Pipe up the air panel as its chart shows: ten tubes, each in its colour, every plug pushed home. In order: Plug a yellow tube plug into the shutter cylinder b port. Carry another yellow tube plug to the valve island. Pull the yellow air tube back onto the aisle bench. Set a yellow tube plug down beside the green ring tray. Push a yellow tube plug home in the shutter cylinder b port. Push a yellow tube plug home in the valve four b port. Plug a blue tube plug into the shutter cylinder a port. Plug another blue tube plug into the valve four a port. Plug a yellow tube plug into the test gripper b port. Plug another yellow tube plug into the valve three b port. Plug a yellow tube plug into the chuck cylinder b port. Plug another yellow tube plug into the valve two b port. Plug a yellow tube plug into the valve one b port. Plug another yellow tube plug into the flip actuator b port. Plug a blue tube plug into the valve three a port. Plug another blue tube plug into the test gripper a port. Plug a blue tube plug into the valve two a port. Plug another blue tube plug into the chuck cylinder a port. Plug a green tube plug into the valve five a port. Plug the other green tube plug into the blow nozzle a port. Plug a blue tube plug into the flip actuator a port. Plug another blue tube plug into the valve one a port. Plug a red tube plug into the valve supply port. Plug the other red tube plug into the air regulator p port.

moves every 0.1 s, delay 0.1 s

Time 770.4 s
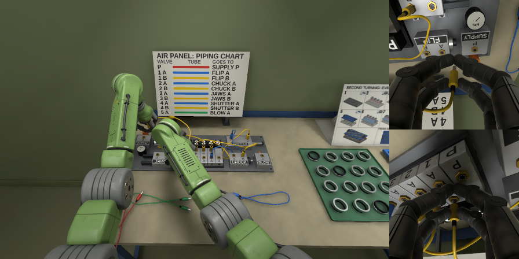C546 R492673381522591536412502548000t518494647i518505648m482510646r482488646e520623291 L449647392501597526401498512000t518505646i518493646m482488647r482511647e451610304 E500546

R501500499494499503500
R501500499494499503500
R501500499494499503500
R501499499494499503500
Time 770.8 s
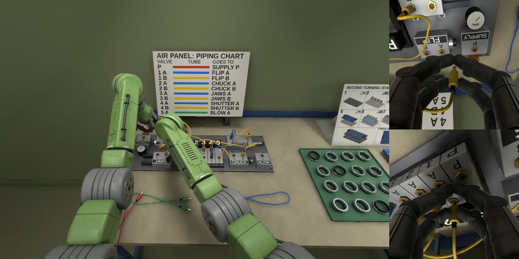C546 R492674381519594529412503547000t518494647i518506648m482508646r482490645e521620293 L449647392501597526401498512000t518505646i518493646m482488647r482511647e451610304 E500546

R501498498495499503500
R501498498495499503500
R500497498494499503500
R501497499495499502500r500504499
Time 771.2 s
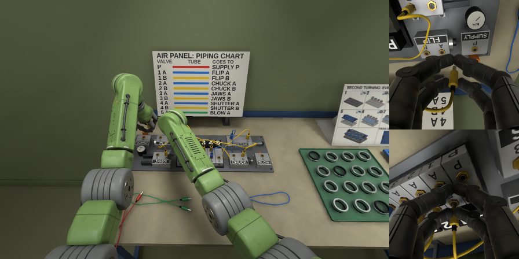C546 R492673380514596522411503546000t518494647i518506648m482507645r482492645e521618296 L449647392501597526401498512000t518505646i518493646m482488647r482511647e451610303 E500546

R501498500497499502500m500497499
hold
hold
hold
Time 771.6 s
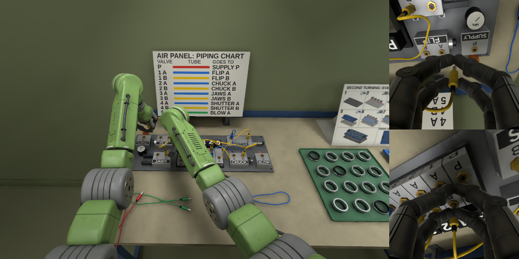C546 R492673380512598518410503544000t518494647i518506648m482506645r482492645e522616298 L449647392501597526401498512000t518505646i518493646m482488647r482511647e451610304 E500546

hold
hold
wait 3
R501498499m500498499
Rt500502498i500494497m500501500r500500499
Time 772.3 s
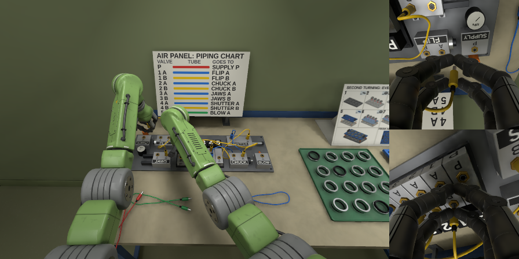C546 R492673380512598518411503545000t518494647i518506648m482506645r482492645e522616298 L449647392501597526401498512000t518505646i518493646m482488647r482511647e451610304 E500546

Rt500495499i500504498m500506501r500495501
Rt500491499i500510498m500509501r500492501
Rt500492500i500510499m500508501r500492502
hold
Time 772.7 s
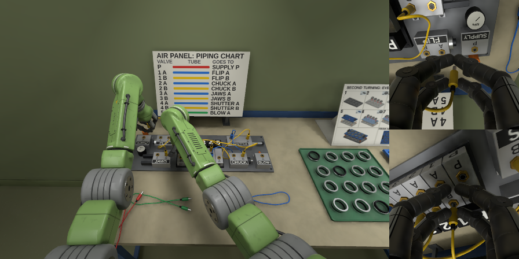C546 R492673380512598518411503545007t518488646i518511646m482512646r482487646e522616298 L449647392501597526401498512000t518505646i518493646m482488647r482511647e451610304 E500546

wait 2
Rr500500499
R501499499r500501500
R502498499
R502497500
R502495501
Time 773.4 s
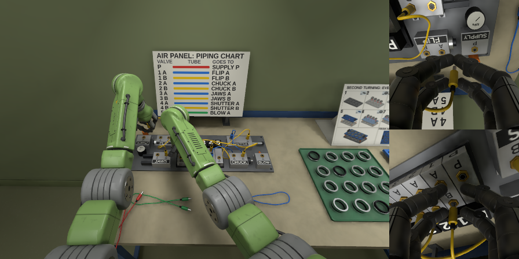C546 R492672380512598518410503544015t518484647i518516647m482516646r482484647e522615298 L449647392501597526401498512000t518505646i518493646m482488647r482511647e451610304 E500546

R502494501
R502494501
R502495501
R502495502
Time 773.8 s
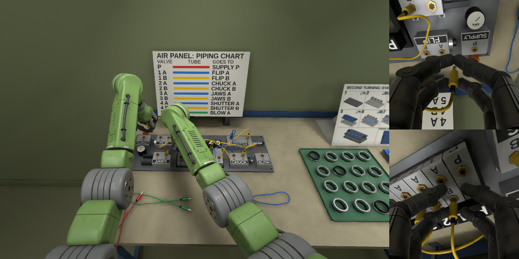C546 R492671381512598518410503544015t518484647i518516647m482516646r482484647e522614299 L449647392501597526401498512000t518505646i518493646m482488647r482511647e451610304 E500546

R502495502
R502495501
R502495501
R502496501
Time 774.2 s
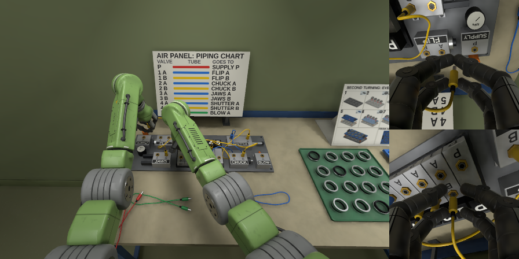C546 R493669382512598518411503545015t518484647i518516647m482516646r482484647e522613300 L449647392501597526401498512000t518505646i518493646m482488647r482511647e451610304 E500546

R502497500
hold
hold
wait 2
R501498497499500500500
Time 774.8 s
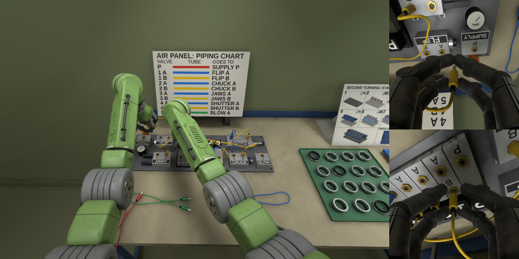C546 R493668383512598518411503545015t518484647i518516647m482516646r482484647e522613300 L449647392501597526401498512000t518505646i518493646m482488647r482511647e451610304 E500546

R501497496498500501500
hold
R501499497
hold
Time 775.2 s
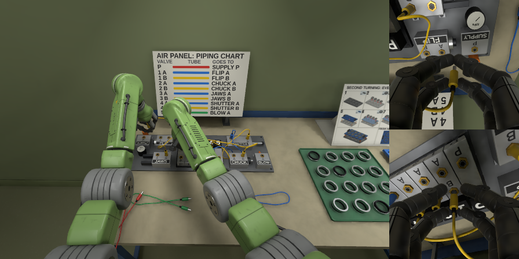C546 R493668382511598517410503544015t518484647i518516647m482516646r482484647e522612301 L449647392501597526401498512000t518505646i518493646m482488647r482511647e451610303 E500546

hold
Rt500504500i500497500m500498500r500503500
Rt500506500i500495500m500496500r500506500
Rt500506500m500496500
Rt500506500i500495500m500495500r500506500
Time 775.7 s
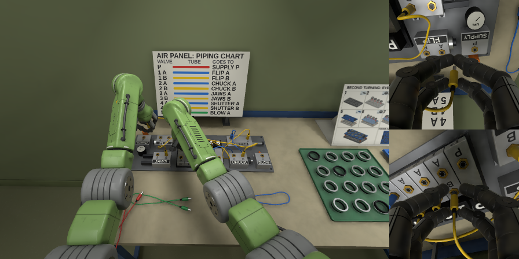C546 R493668382511598517410503544010t518488647i518514647m482514646r482487647e522612300 L449647392501597526401498512000t518505646i518493646m482488647r482511647e451610304 E500546

R501499499t500506500i500495500m500495500r500506500
Ri500495500m500495500r500506500
Ri500495500m500500499r500501499
R500501498t500505498i500494498m500493498r500508497
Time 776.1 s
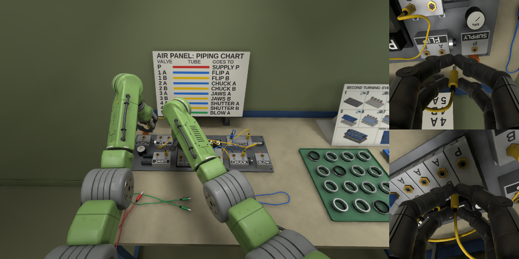C546 R493667382511598517410503544000t518494647i518509647m482511647r482491648e522612300 L449647392501597526401498512000t518505646i518493646m482488647r482511647e451610304 E500546

R499502497t500510495i500487494m500486494r500515493
Rt500515492i500481489m500479490r500522489
Rt500515492i500480489m500478489r500523488
hold
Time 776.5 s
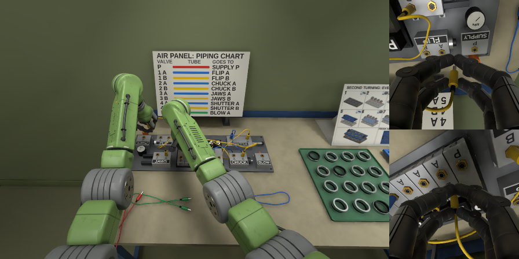C546 R493668382512598517410503544000t518496647i518507647m482510647r482493647e522612300 L449647392501597526401498512000t518505646i518493646m482488647r482511647e451610304 E500546

Rm500479490r500522489
Rt500517491i500477487m500475487r500525486
Rt500524485i500467478m500465478r500536476
Rt500526484i500465476m500463476r500537474
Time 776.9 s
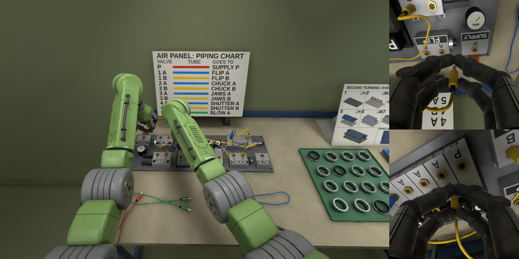C546 R493668382512598517411503545000t518496646i518506646m482509646r482493647e522612300 L449647392501597526401498512000t518505646i518493646m482488647r482511647e451610304 E500546

R501502498t501525483i500465475
R501504498m500463475r500538473
R501506498
R501507498
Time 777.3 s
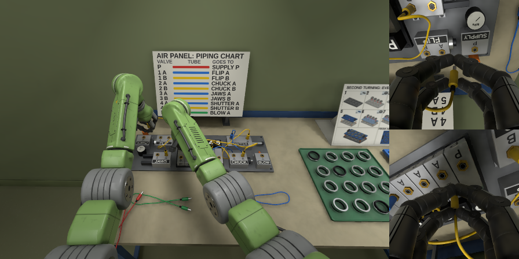C546 R493668382512598517411503545000t518497646i518507646m482509646r482493647e522613300 L449647392501597526401498512000t518505646i518493646m482488647r482511647e451610304 E500546

R500507498
R500509498
R500511499
R501512499
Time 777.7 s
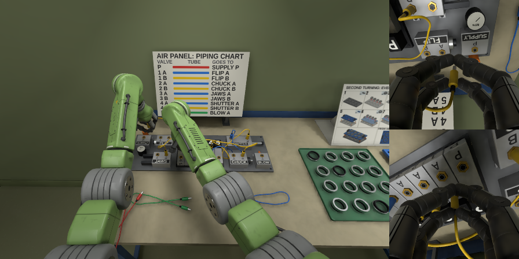C546 R493669383512598518411503545000t519497646i518507646m482509646r482493647e521613301 L449647392501597526401498512000t518505646i518493646m482488647r482511647e451610305 E500546

R501514498m500464476
R501516498
R501517498
R501518498r500537474
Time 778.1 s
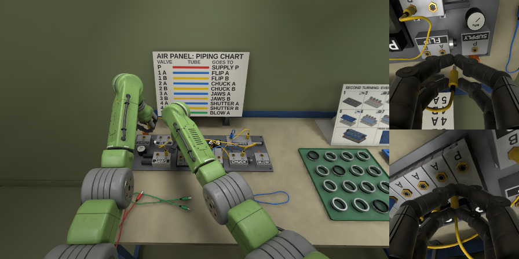C545 R492670383512597519411502545000t519497646i518507646m482509646r482494646e521614301 L449647393501597526401498512000t518505646i518493646m482488647r482511647e451610305 E500546

R501519498
hold
hold
R502515499
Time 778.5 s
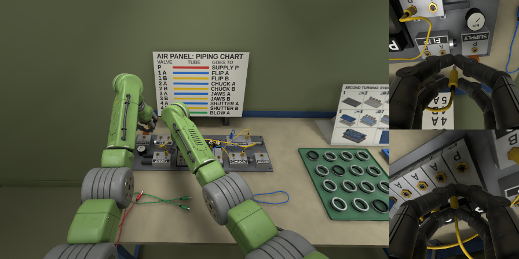C545 R492670384512597520411502545000t519497646i518507646m482508646r482494646e521614302 L449647393501597526401498512000t518505646i518493646m482488647r482511647e451610306 E500546

R502512499
R501509499
R501507499
R501504499
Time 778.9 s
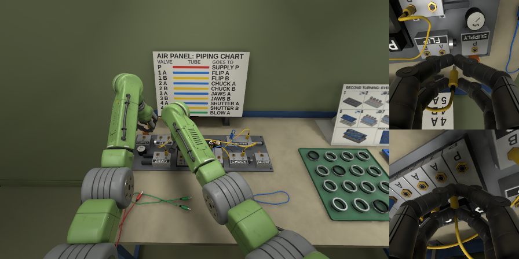C545 R492670383512597519411503545000t519497646i518507646m482508646r482493646e521613301 L449647393501597526401498512000t518505646i518493646m482488647r482511647e451610305 E500546

R501502499t500524485i500465476r500537475
Rt500516489i500474483m500473484r500527483
Rt500500497i500493495m500492495r500507495
R501502499t500488500i500508500m500506500r500492500
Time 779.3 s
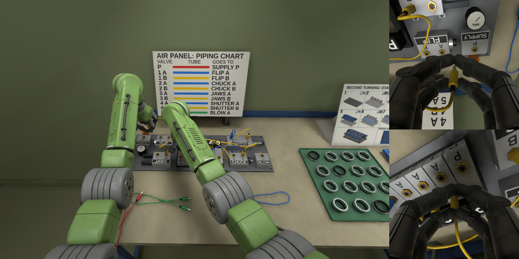C546 R492669382512598517411503545000t519496646i518506646m482508646r482493646e521613300 L449647392501597526401498512000t518505646i518493646m482488647r482511647e451610304 E500546

Rt500489501i500510501m500509501r500490501
Rm500510502r500489502
Rm500506501r500492501
Rm500501500r500498500
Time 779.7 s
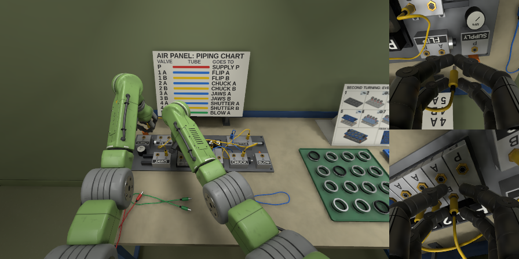C546 R493670382512598517411503545014t519485646i518515646m482516646r482484647e522613300 L449647392501597525401498512000t518505646i518493646m482488647r482511647e451610303 E500546

Rt500499500r500501500
Rm500499500
hold
Rr500501500
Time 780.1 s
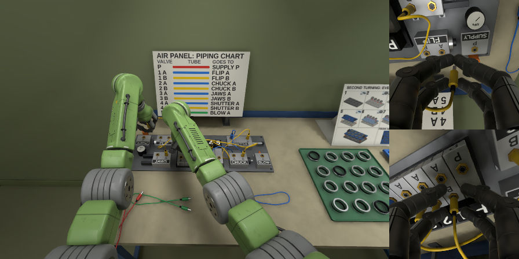C546 R493670382512598517410503544016t519484646i518516646m482516646r482483647e522613300 L449647392501597526401498512000t518505646i518493646m482488647r482511647e451610304 E500546

hold
hold
R501497500499500500500
R501496500498500501500
R501496500
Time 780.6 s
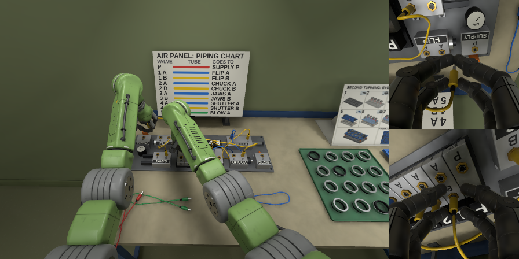C546 R492669382511598516410503544016t519484646i518516646m482516646r482484647e522612300 L449647392501597526401498512000t518505646i518493646m482488647r482511647e451610304 E500546

hold
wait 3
R502499498t500502500i500498500m500498500r500503500
Rt500504500i500495500m500495500r500505500
Rt500504500r500505500
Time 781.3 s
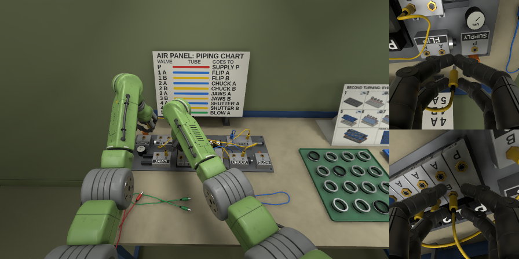C546 R493669382511598515410503544015t519484646i518516646m482516646r482484647e522611301 L449647392501597526401498512000t518505646i518493646m482488647r482511647e451610304 E500546

Rt500504500i500495500m500495500r500506500
Rt500504500i500495500m500495500r500506500
Rt500504500i500495500m500495500r500506500
Rt500504500i500495500m500499500r500500499
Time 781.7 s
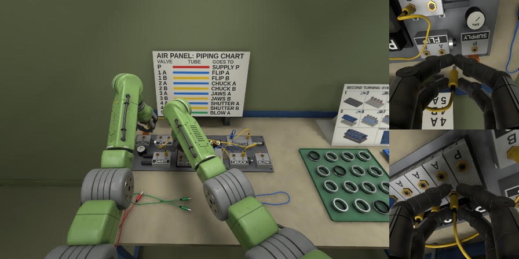C546 R493669382511598515410503544004t519490646i518510647m482511647r482490647e522611301 L449647392501597526401498512000t518505646i518493646m482488647r482511647e451610304 E500546

R501500498t500504500i500496500m500500499
Rt500501499i500497498m500494497r500507497
R501502498t500509495i500485492m500482492r500519492
R501504498t500518489i500473483m500471484r500531483
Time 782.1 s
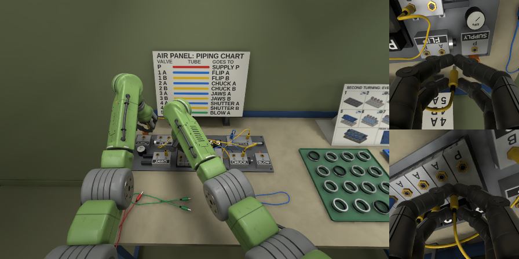C546 R493669382511598515410503544000t519493647i518506647m482510647r482490647e522612301 L449647392501597526401498512000t518505646i518493646m482488647r482511647e451610304 E500546

R501505498t500524485i500466476m500463475r500539474
R501507498m500463476
R500509498
R500511498
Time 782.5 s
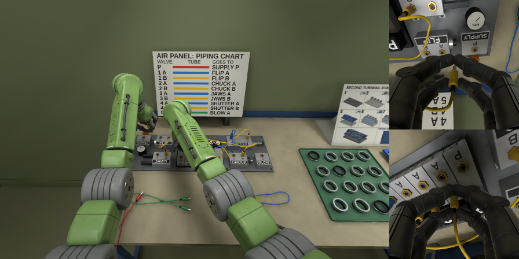C546 R493670383511598516411503545000t519494645i518504645m482508646r482492646e522612302 L449647392501597526401498512000t518505646i518493646m482488647r482511647e451610304 E500546

R501513498
R501512498m500464476
R501514497
R501515497
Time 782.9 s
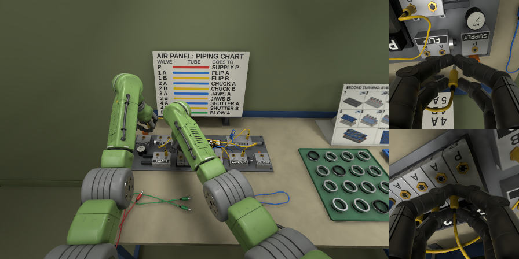C546 R493671383511598516411503545000t519494645i518504645m482508646r482492646e522612302 L449647392501597526401498512000t518505646i518493646m482488647r482511647e451610305 E500546

R501515497
hold
Rr500538475
R501515497
hold
R501513497
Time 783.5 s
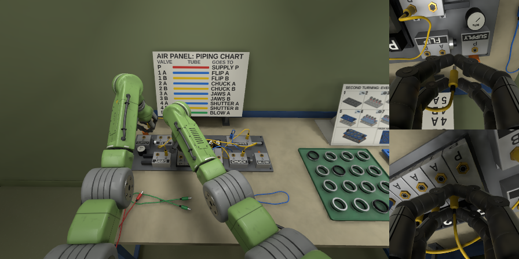C545 R493671384511598517411502545000t519494645i518504645m482508646r482492646e521613302 L449647393501597526401498512000t518505646i518493646m482488647r482511647e451610305 E500546

R501510497
R500508497
R500505498e500503502 Le500499500
R500503498
R501500498
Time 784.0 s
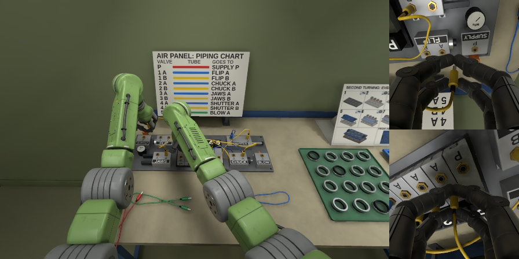C546 R493671383511598516411503545000t519494645i518504645m482508646r482492646e521613302 L449647392501597526401498512000t518505646i518493646m482488647r482511647e451609304 E500546

R500498498
R500496498
hold
hold
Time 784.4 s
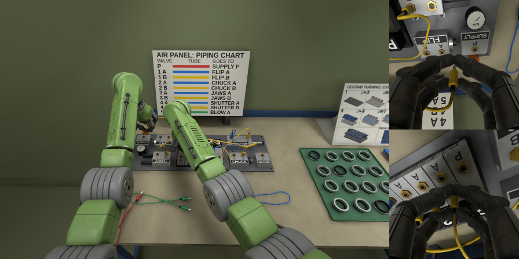C546 R493670382511598515410503544000t519494645i518504645m482508646r482492646e522612301 L449647392501597525401498512000t518505646i518493646m482488647r482511647e451609303 E500546

hold
R500498499
R500499499t500522487i500468478m500464476r500537475
Rt500514491i500478485m500474484r500527483
Rt500499499i500498497m500494496r500506495
Rt500488501i500513501m500509500r500490499
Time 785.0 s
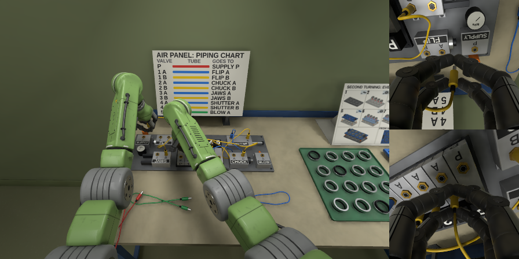C546 R493670382511598515411503545000t519494645i518504645m482508646r482493647e522612301 L449647392501597526401498512000t518505646i518493646m482488647r482511647e451609303 E500546

R501499498t500488502i500515502m500512501r500488500
Rm500512501r500488501
Rt500496501m500506501r500494501
Rm500501500r500499500
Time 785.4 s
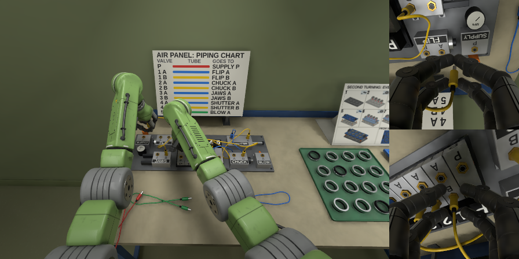C546 R493670382511598515410503544018t519482646i518517646m482518646r482482646e522612301 L449647392501597526401498512000t518505646i518493646m482488647r482511647e451609303 E500546

Rr500501500
hold
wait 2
R499496496501500499500
R498493493502500499500
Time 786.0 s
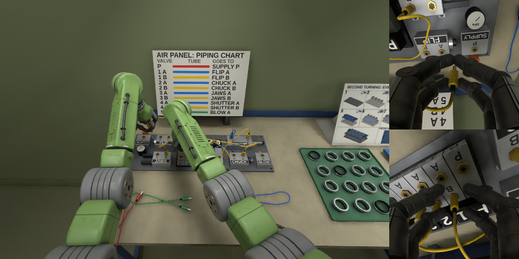C546 R493670382511598515410503544022t519481647i518519646m482520647r482481646e522612301 L449647392501597526401498512000t518505646i518493646m482488647r482511647e451609303 E500546

R497489488503500499500
R497487484503500499500
R496486482502499499500
R496487481500498499500
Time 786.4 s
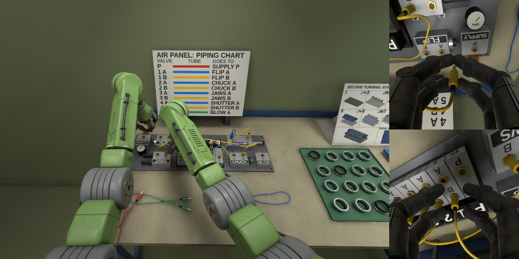C546 R492666378512598519410503545022t519481647i518519646m482520647r482481646e522615297 L449647392501597525401498512000t518505646i518493646m482488647r482511647e451609303 E500546

R497488480500497500500 L502500499
R498489480500497500500 L504501500500501500500
R499489480500496499500 L505501500
R500488480501495499500 L506501500500501500500
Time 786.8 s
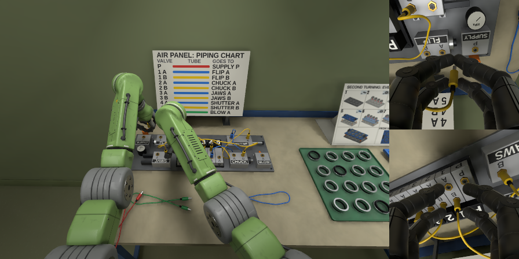C546 R490661370512597520409503541022t519481647i518519646m482520647r482481646e522617291 L449647392501597525401498512000t518505646i518493646m482488647r482511647e451609304 E500546

R504488481501494499500 L507502500500502500500
R508488482501494499500 L508502500500502500500
R513489483502494499500 L509502501500502500500
R515490485502493499500 L509502501500502500500
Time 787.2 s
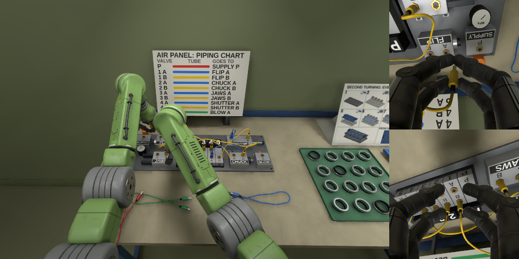C546 R491656363511597523406503534022t519481647i518519646m482520647r482481646e524619284 L452648393502597525401498515000t518505646i518493646m482488647r482511647e452609304 E500546

R517491487502493499500 L508502501500502500500
R518492488502494499500 L507502501500502500500
R520492489502494499500 L506502501
R520492490502494499500 L506502500501502500500
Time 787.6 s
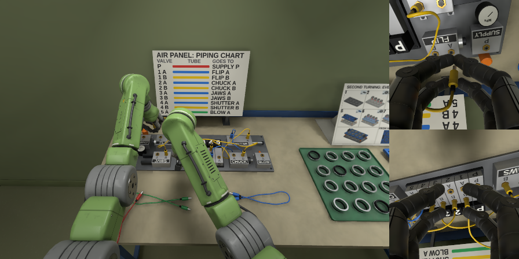C546 R497652358510596528403503524022t519481647i518519646m482520647r482481646e529623278 L454649394502597525402498517000t518505646i518493646m482488647r482511647e453609305 E500546

R521493491503494499500 L507502500
R521494492503494499500 L507503500500502500500
R521495493503495500500 L507502501500502500500
R521495494502495500500 L507502501500502500500
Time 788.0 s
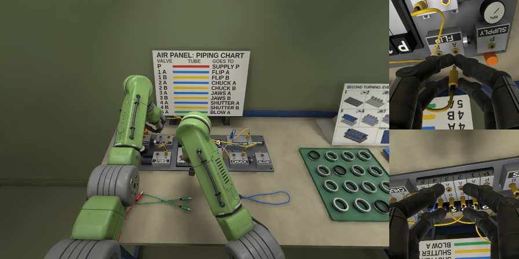C546 R506649354508594533401503516022t519481647i518519646m482520647r482481646e535626272 L457651395503597525402498520000t518505646i518493646m482488647r482511647e454609306 E500546

R522496495502494499500 L507502501500502500500
R522496496503494499500 L507502500
R521496496503495500500 L506502500500501500500
R519496496502496500500 L505501500500501499500
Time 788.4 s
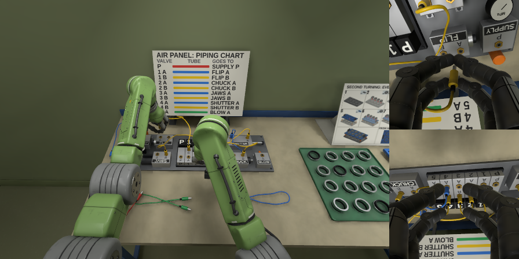C546 R515647353505593538400503506022t519481647i518519646m482520647r482481646e541629267 L460652395504597524403498523000t518505646i518493646m482488647r482511647e456609307 E500546

R515497497502496499500 L504500500500502499500
R511498498 L503500500
R506499499501499500500
L501500499
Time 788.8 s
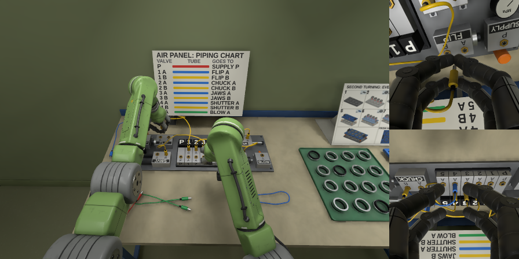C546 R521646352503592540400503502022t519481647i518519646m482520647r482481646e543630265 L461653396505597524403499524000t518505646i518493646m482488647r482511647e456608307 E500546

Re498503505
hold
hold
hold
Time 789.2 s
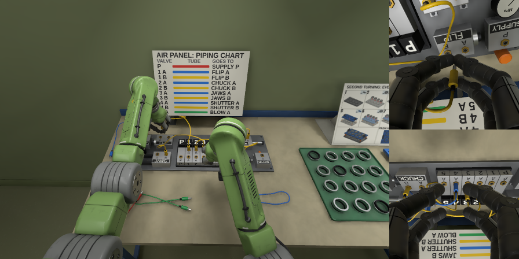C546 R521646352503592540400503502022t519481647i518519646m482520647r482481646e543631265 L461653396505597524403499524000t518505646i518493646m482488647r482511647e456608307 E500546

hold
hold
L499499498
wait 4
L506507502501499499500
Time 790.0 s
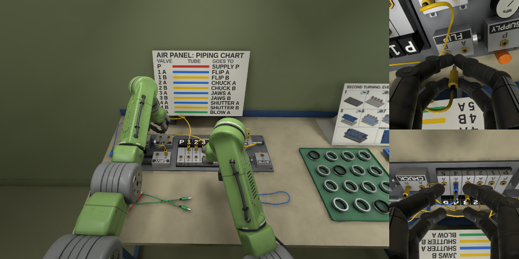C546 R521646352503592540400503502022t519481647i518519646m482520647r482481646e543631265 L461653396505597524403499524000t518505646i518493646m482488647r482511647e456609307 E500546

L511515505502498497500
R501499499 L512520505502497496500
L509521503502497497500
L506522501
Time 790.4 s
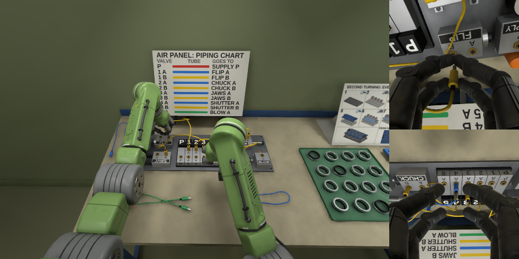C546 R521646352503592540400503502022t519481647i518519646m482520647r482481646e543631265 L465660398508596526402502521000t518505646i518493646m482488647r482511647e456610307 E500546

L503521500501500499500
L501513499501500499500
hold
hold
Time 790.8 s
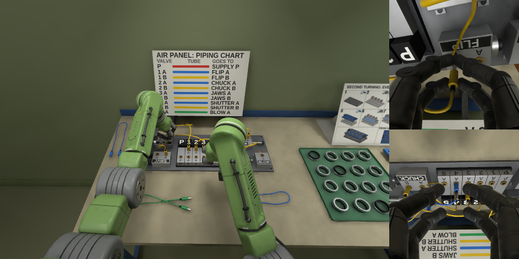C546 R521646352503592540400503502022t519481647i518519646m482520647r482481646e543631265 L466667399509596527402503521000t518505646i518493646m482488647r482511647e457613307 E500546

hold
hold
hold
hold
